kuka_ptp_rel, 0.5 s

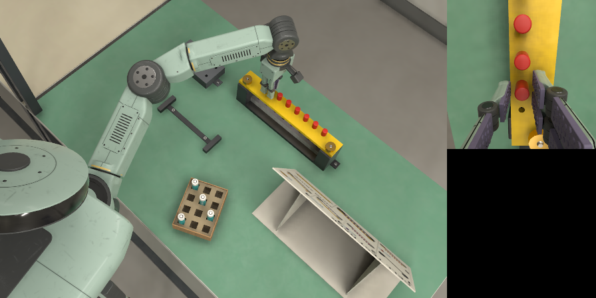R joints -15 107 86 61 77 102 54, 827 -185 125, 0 0 -100, -98 21 0, 24. Torso joints 612. Base. Camera 49 -445 1367, 38 20 -90, 52 -85 3

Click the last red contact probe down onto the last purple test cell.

PTP_REL {A1 0.49, A2 3.25, A3 -1.32, A4 -4.31, A5 -1.31, A6 3.68, A7 2.84}
